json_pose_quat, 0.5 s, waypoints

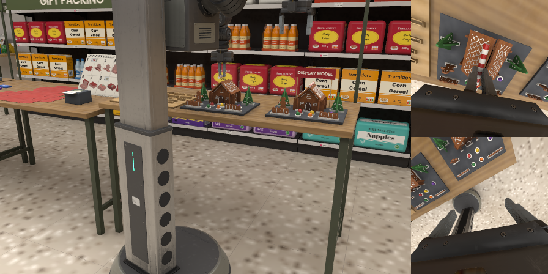R 423 -342 1246, 0 0 -100, 0 -100 0, 110. L 536 119 1016, 0 0 -100, 34 -94 0, 11. Base. Camera -988 -1056 1285, 73 62 -31, 65 -76 0
{"right": {"position": [0.423, -0.342, 1.246], "rotation": [0.000, 1.000, 0.000, 0.000], "gripper": 0.110}, "left": {"position": [0.536, 0.119, 1.016], "rotation": [0.002, 0.985, 0.174, 0.000], "gripper": 0.011}, "base": [0.000, 0.000, 0.000]}

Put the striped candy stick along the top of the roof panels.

{"right": {"position": [0.422, -0.342, 1.245]}, "left": {"position": [0.548, 0.109, 1.008], "rotation": [0.001, 0.991, 0.134, 0.000], "gripper": 0.007}}
